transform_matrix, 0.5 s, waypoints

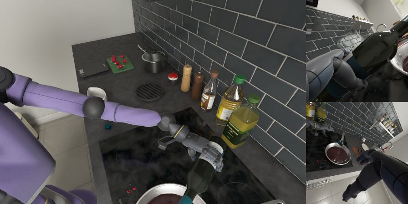R 413 30 359, 0 0 -100, 100 0 0, 83, tips 17 -11 104, 26 92 107, 7 92 107. L 753 349 96, 55 -28 -78, -79 11 -60, 61, tips 17 -8 105, 26 -84 107, 7 -85 107. Camera 689 54 629, -29 68 -68, 94 35 -4
right matrix: -0.001 1.000 -0.003 0.413 1.000 0.001 -0.001 0.030 -0.001 -0.003 -1.000 0.359; gripper: 0.083; thumb: 0.017 -0.011 0.104; index: 0.026 0.092 0.107; middle: 0.007 0.092 0.107
left matrix: -0.258 -0.791 0.554 0.753 -0.952 0.112 -0.284 0.349 0.163 -0.601 -0.783 0.096; gripper: 0.061; thumb: 0.017 -0.008 0.105; index: 0.026 -0.084 0.107; middle: 0.007 -0.085 0.107

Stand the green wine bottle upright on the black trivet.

right matrix: -0.001 1.000 -0.002 0.413 1.000 0.001 0.000 0.030 0.000 -0.002 -1.000 0.359
left matrix: -0.259 -0.786 0.562 0.752 -0.957 0.132 -0.257 0.350 0.127 -0.604 -0.787 0.092; gripper: 0.046; thumb: 0.020 -0.047 0.095; index: 0.026 -0.056 0.105; middle: 0.007 -0.071 0.107
